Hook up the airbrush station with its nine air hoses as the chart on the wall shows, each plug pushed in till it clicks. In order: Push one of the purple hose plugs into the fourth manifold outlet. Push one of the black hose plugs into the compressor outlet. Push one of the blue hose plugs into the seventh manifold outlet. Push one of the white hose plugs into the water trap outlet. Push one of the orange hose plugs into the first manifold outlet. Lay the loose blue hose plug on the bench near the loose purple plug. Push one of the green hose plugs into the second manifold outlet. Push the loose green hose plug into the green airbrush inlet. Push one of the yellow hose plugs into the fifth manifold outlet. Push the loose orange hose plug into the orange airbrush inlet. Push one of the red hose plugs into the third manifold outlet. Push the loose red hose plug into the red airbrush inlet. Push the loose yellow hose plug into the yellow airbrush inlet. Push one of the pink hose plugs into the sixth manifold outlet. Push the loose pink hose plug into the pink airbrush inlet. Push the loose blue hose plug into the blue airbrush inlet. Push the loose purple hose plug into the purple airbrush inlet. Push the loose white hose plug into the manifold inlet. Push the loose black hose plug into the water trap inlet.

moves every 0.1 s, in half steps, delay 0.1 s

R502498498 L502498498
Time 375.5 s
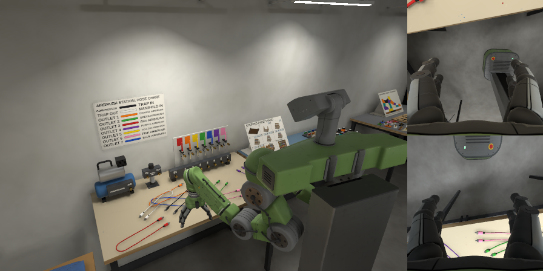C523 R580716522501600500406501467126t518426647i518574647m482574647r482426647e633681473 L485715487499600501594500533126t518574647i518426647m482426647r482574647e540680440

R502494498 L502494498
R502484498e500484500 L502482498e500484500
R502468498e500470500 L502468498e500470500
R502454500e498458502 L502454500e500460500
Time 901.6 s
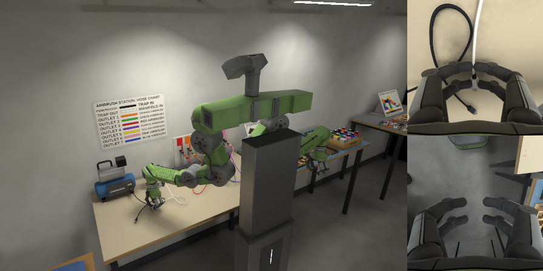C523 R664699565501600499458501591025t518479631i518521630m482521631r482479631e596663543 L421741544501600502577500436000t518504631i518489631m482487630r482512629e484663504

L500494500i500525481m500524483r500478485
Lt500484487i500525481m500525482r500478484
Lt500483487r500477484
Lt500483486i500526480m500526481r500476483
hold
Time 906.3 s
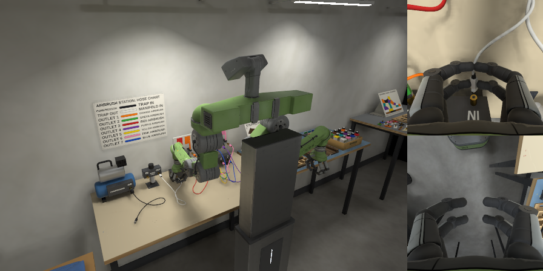C523 R664699565500600499458501591025t518479631i518521630m482521631r482479631e596663543 L452736602501600499413500451000t518504631i518491630m482487631r482511629e484667532

L488494518
L488494518
L492500512
L492498512
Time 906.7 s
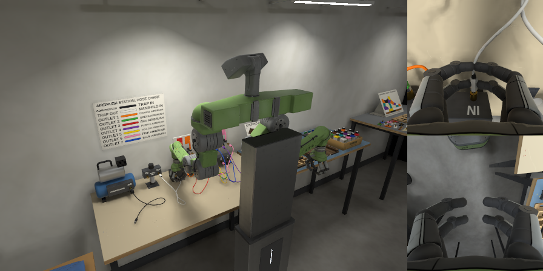C523 R664699565500600499458501591025t518479631i518521630m482521631r482479631e596663543 L450735605501600498413500451000t518504631i518491630m482487631r482511629e482663535

L492496512
L492496514
L490494518
L490494520
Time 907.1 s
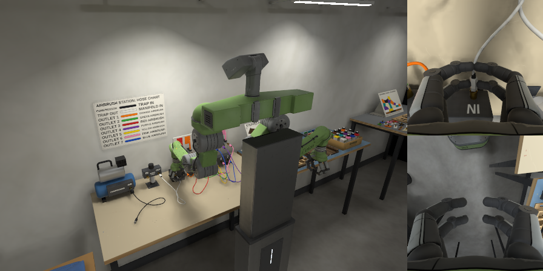C523 R664699564500600499458501591025t518479631i518521630m482521631r482479631e596663543 L449736606501600498413500451000t518504631i518491630m482487631r482511629e481662538

L490496518
hold
hold
hold
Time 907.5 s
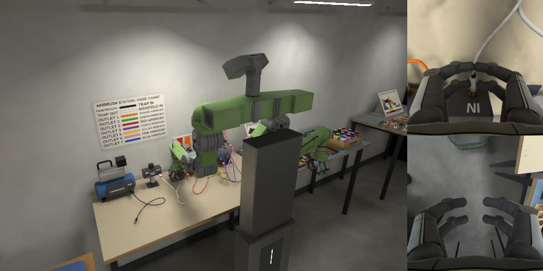C523 R664699564500600499458501591025t518479631i518521630m482521631r482479631e596663543 L449736607501600498413500451000t518504631i518492630m482486631r482510629e480662539

hold
L494492510
L498492504
L500494500
L504494496
